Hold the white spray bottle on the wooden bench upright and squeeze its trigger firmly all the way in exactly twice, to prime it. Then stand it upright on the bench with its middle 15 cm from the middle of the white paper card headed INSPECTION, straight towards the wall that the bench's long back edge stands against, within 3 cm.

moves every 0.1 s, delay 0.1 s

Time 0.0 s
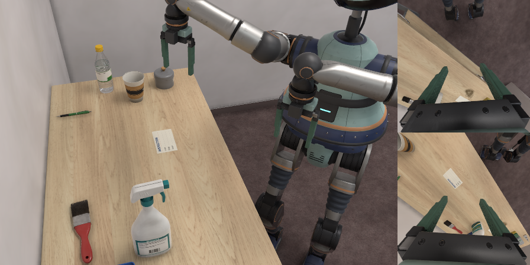C540 R485657514500600500586500449080e547626494 L566678453500600500586500449080e634630438

hold
R500501498499500500500
R499502496497499501500e504495501
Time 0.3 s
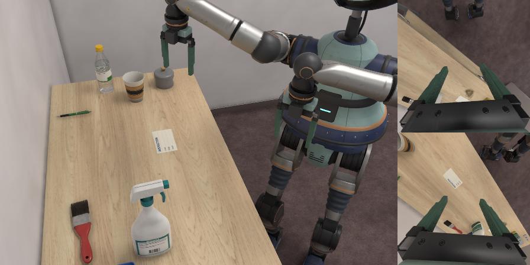C540 R485657514500600500586500449080e547626494 L566678453500600500586500449080e634630438

R499504492494499502500e509491502
R498506487490498504500e512488503
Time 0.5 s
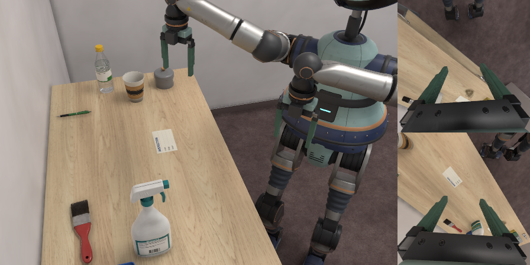C540 R484658512499600495587499450080e548625494 L566678453500600500586500449080e634630438

R497508481486497505500e513486505
R496509477484496505500e512489504
